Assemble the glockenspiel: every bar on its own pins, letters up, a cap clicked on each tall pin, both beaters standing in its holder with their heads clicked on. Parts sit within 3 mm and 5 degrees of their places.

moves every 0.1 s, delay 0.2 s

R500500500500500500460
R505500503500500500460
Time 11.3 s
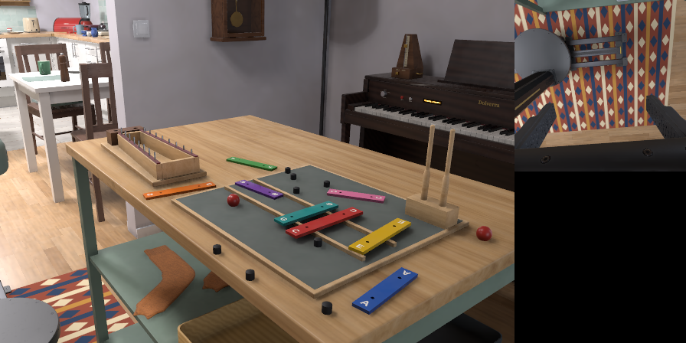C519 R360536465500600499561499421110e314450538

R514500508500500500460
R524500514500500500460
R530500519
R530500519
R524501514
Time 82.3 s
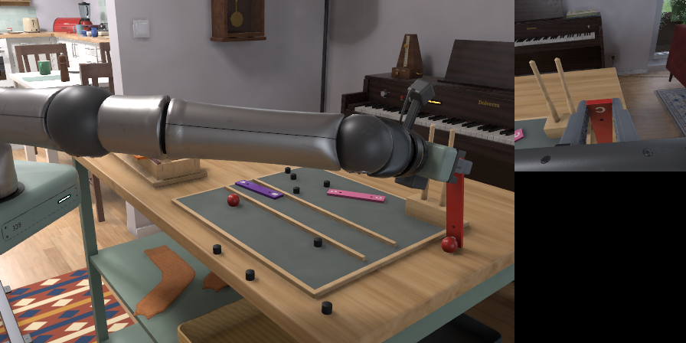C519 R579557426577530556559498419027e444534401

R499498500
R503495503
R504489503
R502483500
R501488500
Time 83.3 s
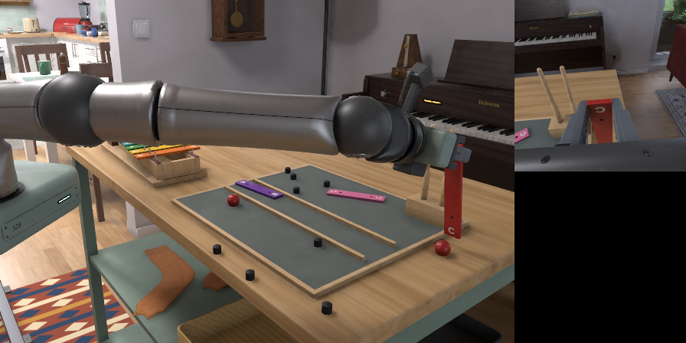C519 R578552425577531556560498420027e444531402

R475481524494500508500
R464491536493500510500
R457497541491500512500
R456502541490499515500
R455506543489499517500
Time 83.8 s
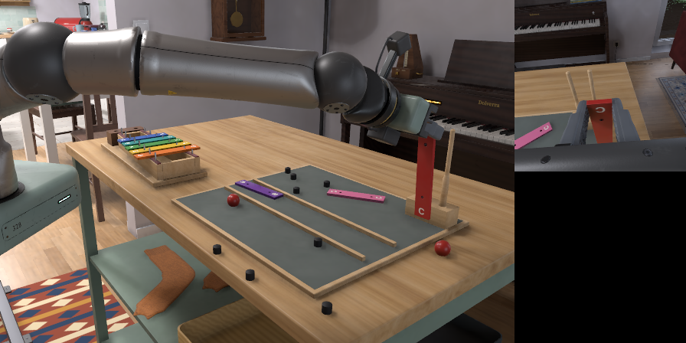C519 R565545438572546552559498420027e432505399

R454508545487500518500
R453507545486500519500
R453506543487500519500
R453507541486500520500
R452508542485500521500
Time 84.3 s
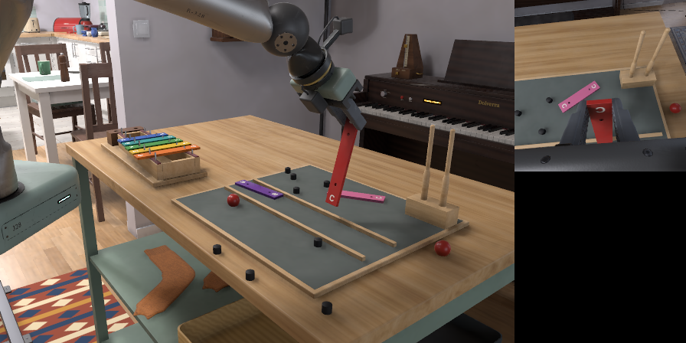C519 R539549461552577538560499420027e424475422

R453507542486500521500
R454506541486500521500
R454507542486500521500
R453507543486500520500e509502533
R453505543486500520500e511505530
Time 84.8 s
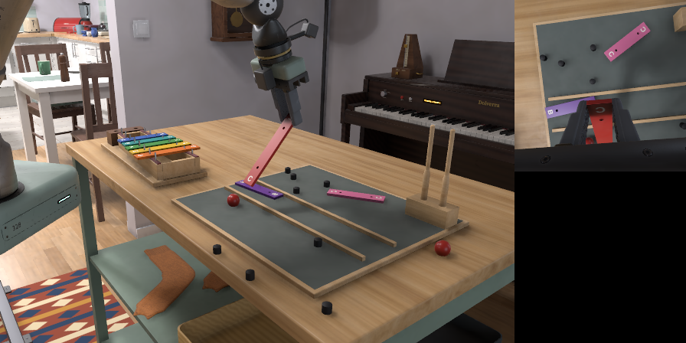C519 R513553483518598513559500419027e423466446

R453504544487500520500
R451504545488499519500
R451505545488499518500
R453509543489500516500
R456517541491500515500
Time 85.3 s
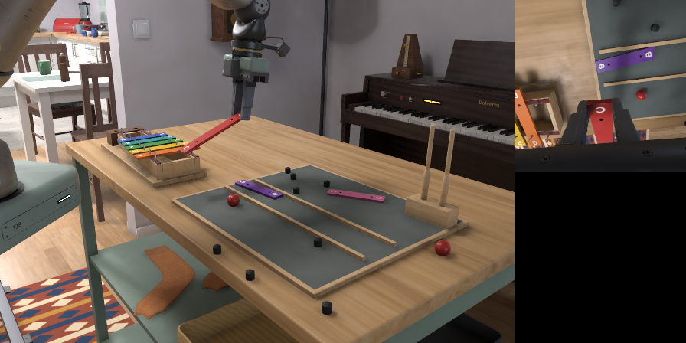C519 R486556506483598488559501419027e428470464

R462527536492500514500
R470535529493500511500
R481534517496500507500
R493527506499500503500
R499516501500500501500
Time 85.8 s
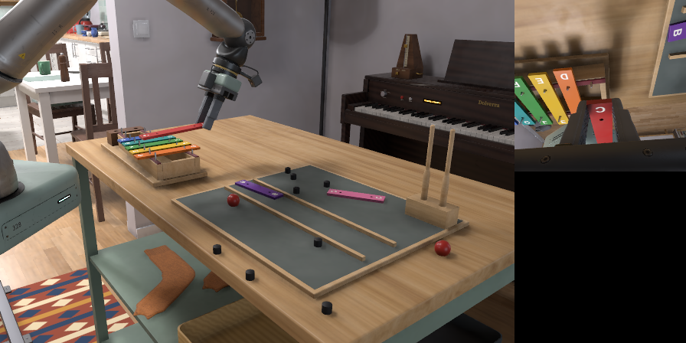C519 R465570525460587472558501419027e436481478

hold
hold
hold
hold
R501502500
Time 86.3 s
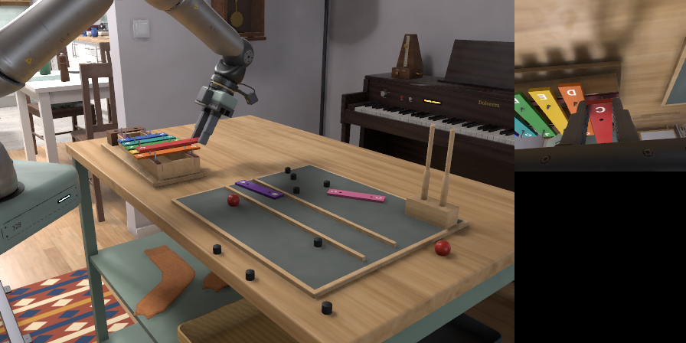C519 R464576525459587472558502419027e438483479

R503504500
R503505500
R501504499
R500504499
R500504499
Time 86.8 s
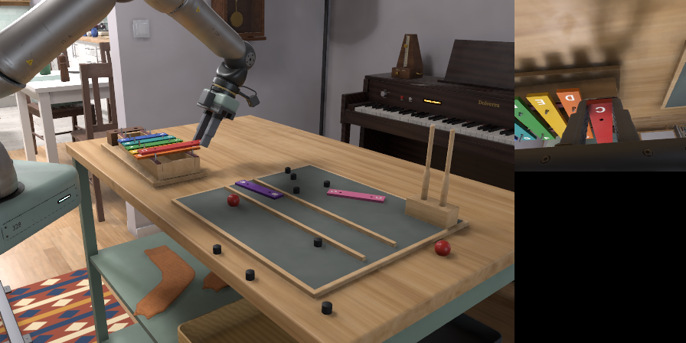C519 R465578525459587472558502419027e439484480

R499505499
R499505499
R500505500
R501505500
R501505500
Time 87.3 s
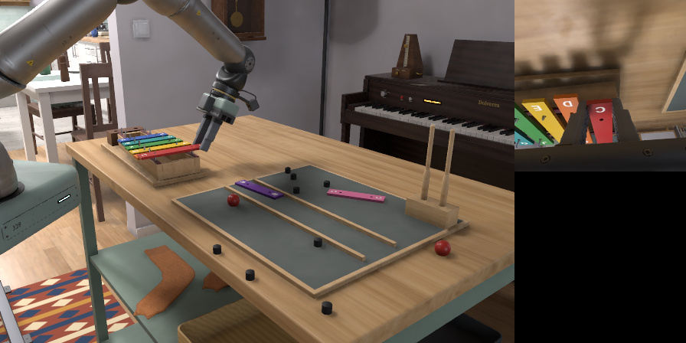C519 R465580525459587472558502419027e439485480

R501505500
R500504499
R500501499
hold
hold
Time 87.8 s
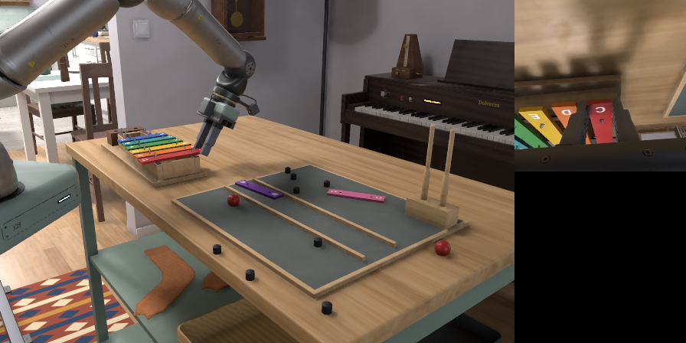C519 R465583525459587472558502419027e440486480

R500500500499500500515
R501499499499500501504
hold
R500491501e499498496
R500479500
R508479491502509497500
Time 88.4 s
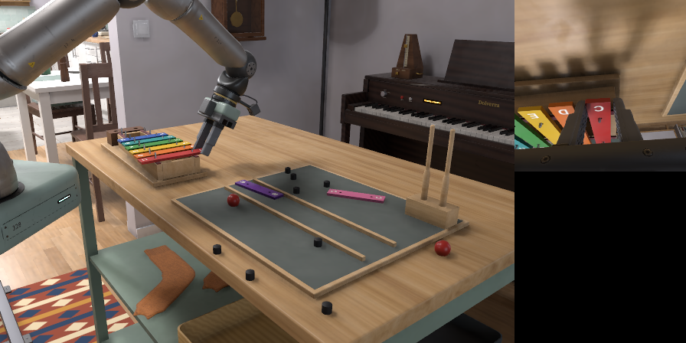C519 R465582525458586472558502419031e440486480

R521488481504521492507
R528498475504529490500
R527504478503532489500
R526507478502533488500
R526508477500534487500
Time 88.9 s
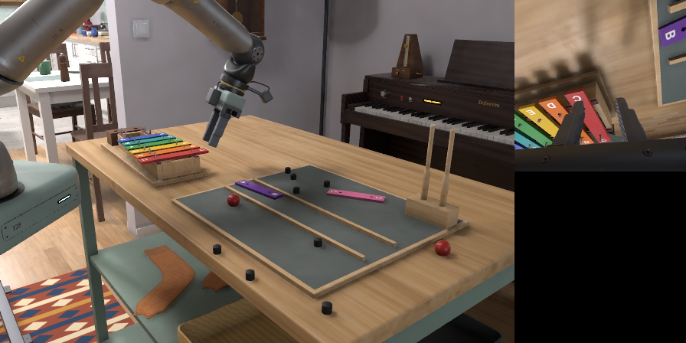C519 R475575517462592490528501404038e436478469

R525508475498534487500
R525508474497534487500
R527507471496534488500
R530507469494533489500
R528508471494528491500
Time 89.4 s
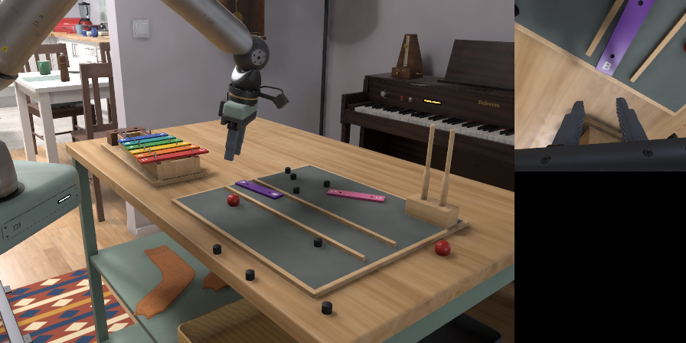C519 R489580503485599505462500407038e430472464

R524508475495520494500
R515505484496512496500
R505502494
R500500500
hold
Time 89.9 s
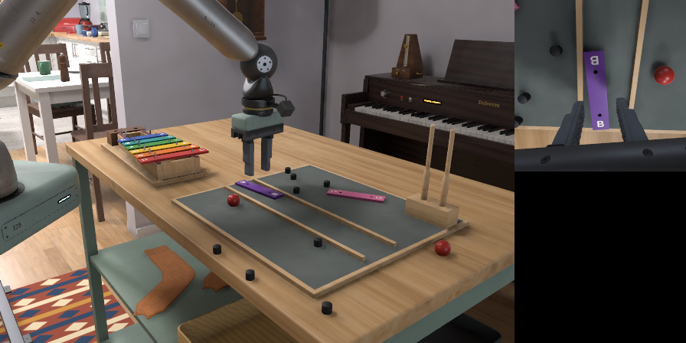C519 R501583490499600500429499430038e431473466

R500500501500500500468
R500507501
R500517502500499500500
R500520503
R500516503501499500500e508508498
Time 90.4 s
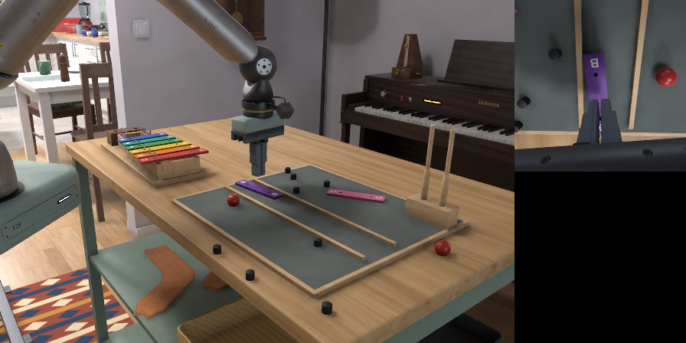C519 R501587491499600500429499429003e433475466

R500511502e506506497
R500507500e504504499
R500505501
R500503500
R500503496
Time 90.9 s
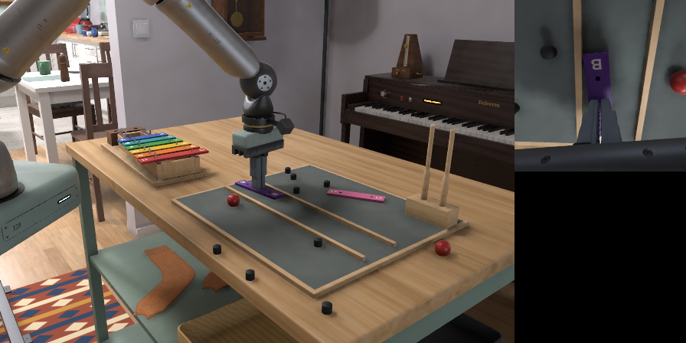C519 R501592492499600500430500429003e435477466

R499503491
R499503486
R499503486
R500499489
R500493495499500501536
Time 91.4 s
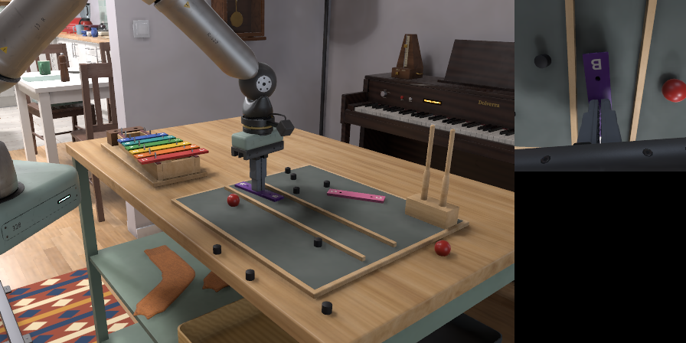C519 R501592487500600501430500429002e435477464

R501486499
R502481499500500500500
R501486499
hold
hold
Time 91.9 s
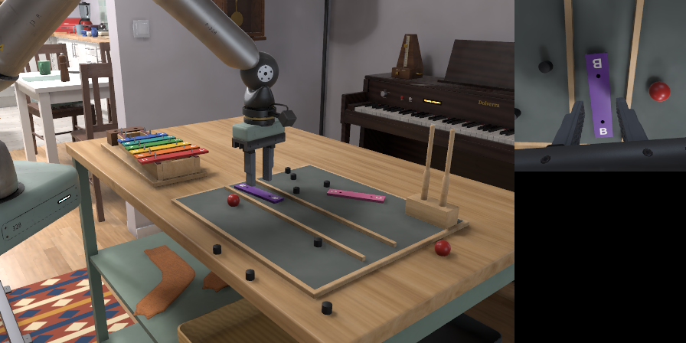C519 R502586486499600500430499429038e433474463

hold
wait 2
R501505499
R501511499
R501516499
R500516500
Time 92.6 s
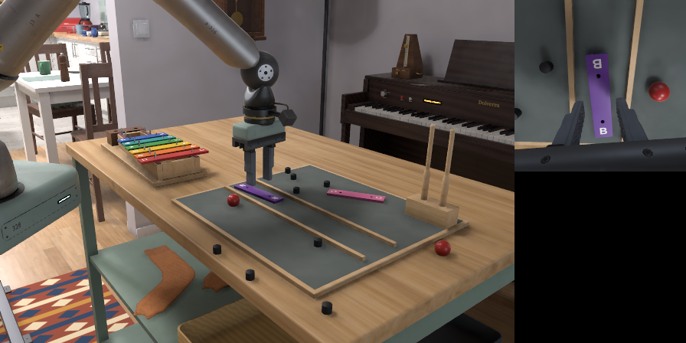C519 R502588485499600500430499429038e434475463

R500512500
R499507500500500500462
R499503500
R500501500
hold
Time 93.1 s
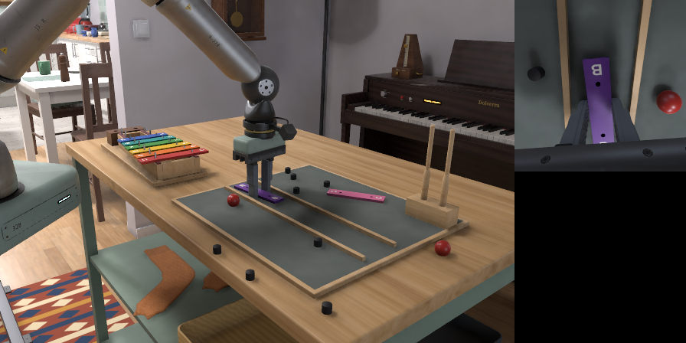C519 R502594485499600500430499429027e436478463

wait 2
R500495500
R500487501
R494476506500496500500
R486469514500492500500
R472469525500488500500
R461475535500484500500
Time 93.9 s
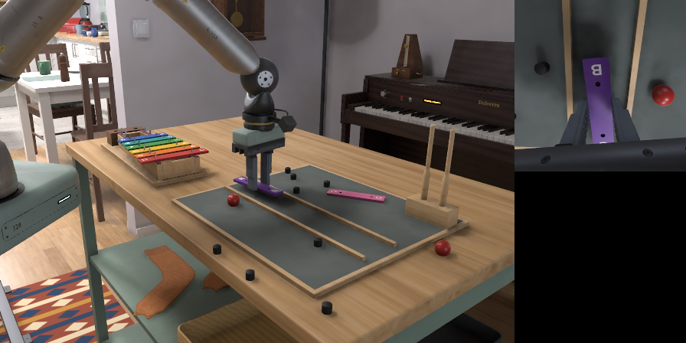C519 R500586487499600500433499426027e430472463

R457483541500481500500
R457490544500479501500
R458492543500478501500
R458491543500477500500e483490507
R457491544500476500500
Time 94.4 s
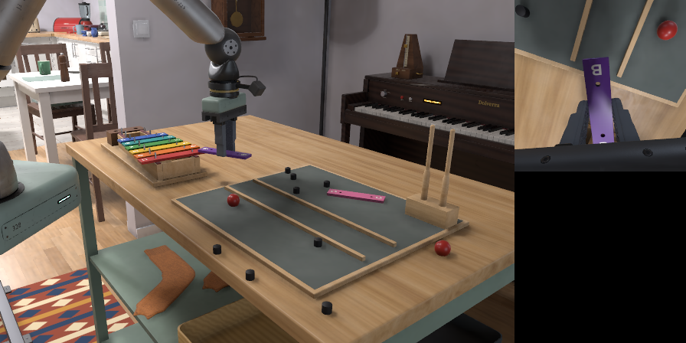C519 R478576508499600500462499407027e416462469

R457492545500475500500
R456491543500475500500
R455490541500475501500
R455491542500476501500
R456493543500477500500
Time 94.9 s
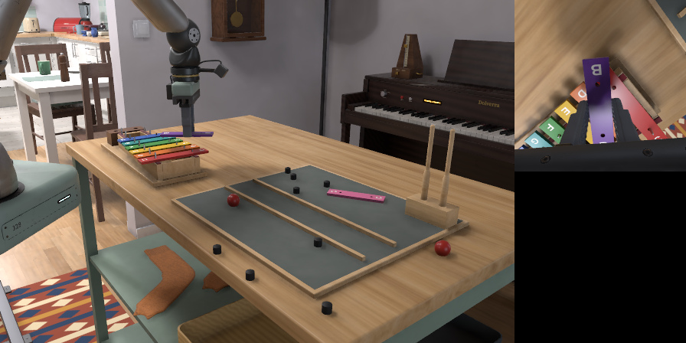C519 R453571532500600499509499400027e408459475

R457494542501479500500
R458495541501481501500
R459500542500484501500
R462507542500486500500
R472515529500491500500
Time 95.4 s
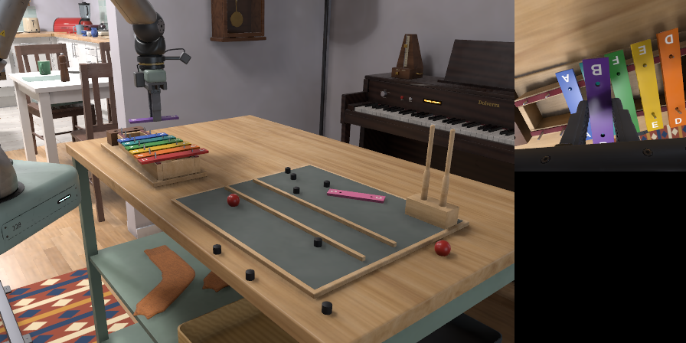C519 R429567555500600499548499413027e405460485

R484519514
R494513505501499500500
hold
hold
hold
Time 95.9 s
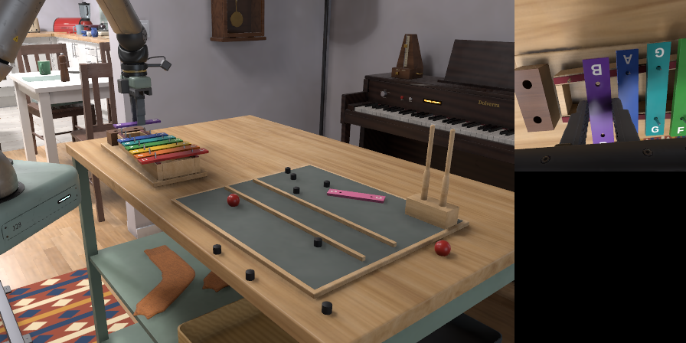C519 R418574566500600499558499419027e407464493

hold
R500502500
R500505500
R500506499
R500505499
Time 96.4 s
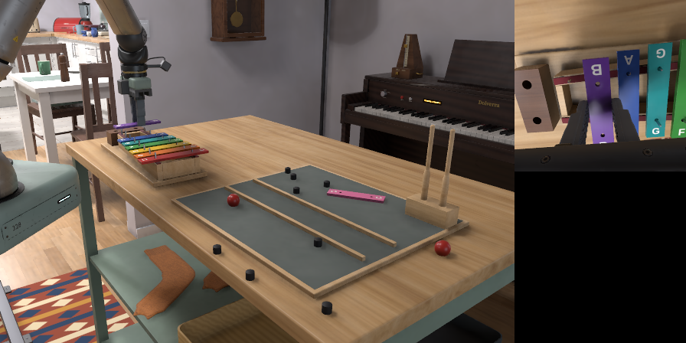C519 R418575566500600499558500419027e407464493

R499505500
R499506500
R500506500
R500505500
R499505500
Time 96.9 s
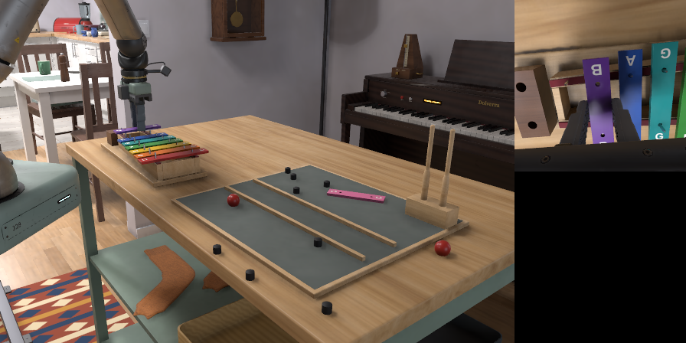C519 R418578566500600499558500419027e408465494

R499505500
R499505500
R500505499
R500504499
hold
